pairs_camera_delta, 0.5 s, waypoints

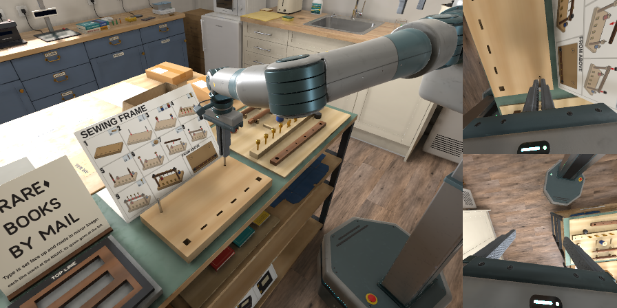R 736 -599 1148, 2 79 62, -85 34 -40, 128. L -24 -7 958, 2 78 62, -75 -39 53, 6. Base. Camera 679, -2 -79 -62

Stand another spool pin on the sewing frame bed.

R: position x=+0 y=+0 z=+0 rotation rx=+0.0 ry=+0.0 rz=+0.0 | L: position x=+0 y=+5 z=+4 rotation rx=-0.1 ry=+0.0 rz=+0.1 grip=-6 | base forward=+0 left=+0 turn_left=+0.0
